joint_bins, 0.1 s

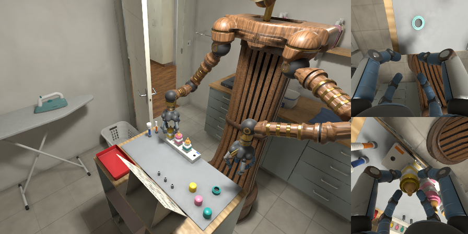R joints 99 34 -109 124 -146 108 119, 460 -324 129, 1 0 -100, 5 100 0, 62, tips 0 -41 178, 41 0 179, 0 41 179, -42 0 179. L joints 61 85 -122 133 -117 71 29, 447 243 193, 0 0 -100, 66 -75 0, 65, tips 0 42 179, 42 0 179, 0 -42 179, -42 0 179. Torso joints 565. Base. Camera 1236 554 1058, -56 -60 -57, -74 67 2

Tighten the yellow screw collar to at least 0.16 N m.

122 139 127 128 137 121 103 81 128 128 128 128 128 128 128 128 128 128 128 128 128 128 128 128 128 128 128 85 128 128 128 128 128 128 128 128 128 128 128 128 127 128 128 128
